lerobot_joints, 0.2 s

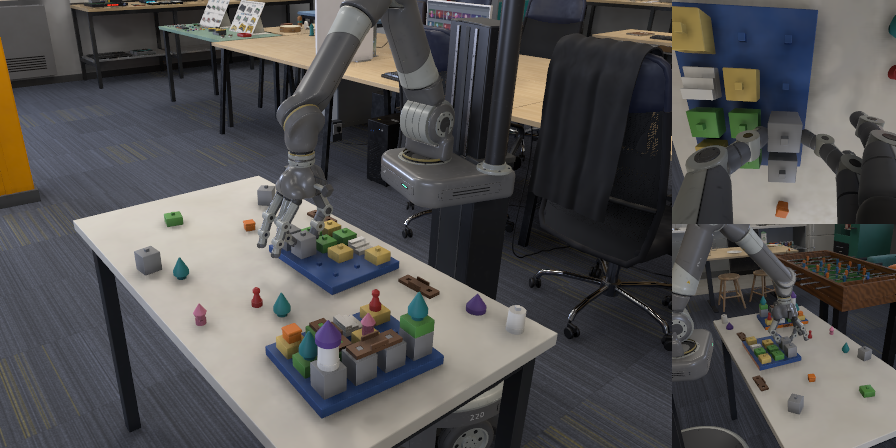R joints -19 20 6 118 -16 50 -2, 480 192 78, 0 0 -100, 96 28 0, 38, tips 0 -31 175, 30 94 176, 0 30 178, -30 94 176. Torso joints 630. Base. Camera 854 1399 684, -32 -85 -42, -94 35 0
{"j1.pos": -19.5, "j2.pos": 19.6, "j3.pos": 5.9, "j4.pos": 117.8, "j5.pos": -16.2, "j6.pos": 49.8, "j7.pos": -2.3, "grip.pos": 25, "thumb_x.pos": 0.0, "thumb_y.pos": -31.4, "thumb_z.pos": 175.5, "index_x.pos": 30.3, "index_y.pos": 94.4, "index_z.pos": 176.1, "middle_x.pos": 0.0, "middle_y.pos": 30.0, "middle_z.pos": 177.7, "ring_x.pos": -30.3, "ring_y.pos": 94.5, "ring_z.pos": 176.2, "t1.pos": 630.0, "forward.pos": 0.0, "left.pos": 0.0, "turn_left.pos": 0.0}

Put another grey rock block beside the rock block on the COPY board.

{"j1.pos": -19.5, "j2.pos": 19.9, "j3.pos": 5.9, "j4.pos": 118.0, "j5.pos": -16.1, "j6.pos": 49.2, "j7.pos": -2.0, "grip.pos": 15, "thumb_x.pos": 0.0, "thumb_y.pos": -17.7, "thumb_z.pos": 171.5, "index_x.pos": 30.3, "index_y.pos": 94.3, "index_z.pos": 176.2, "middle_x.pos": 0.0, "middle_y.pos": 9.6, "middle_z.pos": 171.7, "ring_x.pos": -30.3, "ring_y.pos": 94.4, "ring_z.pos": 176.2, "t1.pos": 630.1, "forward.pos": 0.2, "left.pos": 0.0, "turn_left.pos": 0.0}
